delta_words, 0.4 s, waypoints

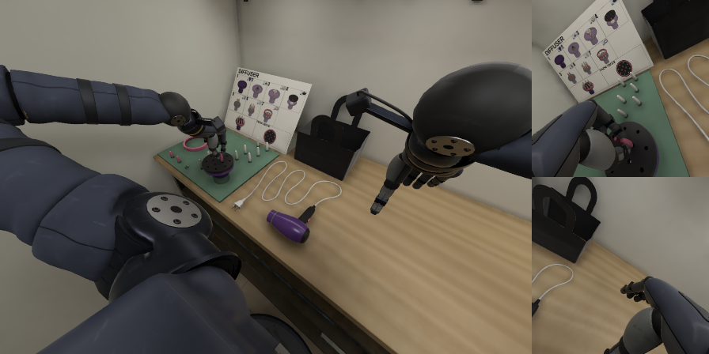R 242 262 227, 0 100 0, 76 0 65, 96, tips 15 -12 123, 21 106 124, 4 106 125, -13 107 122, -28 104 102. L -155 367 484, 0 100 0, -37 0 -93, 0, tips 15 -36 124, 16 -58 126, 6 -44 68, -10 -41 60, -22 -40 55. Base. Head 49 44. Camera 497, 0 70 71, 100 0 0

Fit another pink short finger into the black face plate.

R right 0 L down 6t500494499i501505499m500500499r500500500l500500500 B500500500
